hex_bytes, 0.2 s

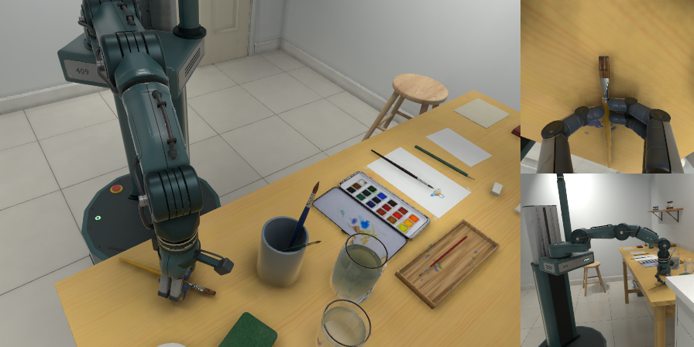R -84 577 334, 0 100 0, -31 0 -95, 3, tips 0 -10 108, 10 7 109, -10 8 109. Camera 582, 6 67 74, 100 -9 0

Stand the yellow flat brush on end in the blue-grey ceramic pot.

8077FA75E7E682F800FFF800800800800800800800800800
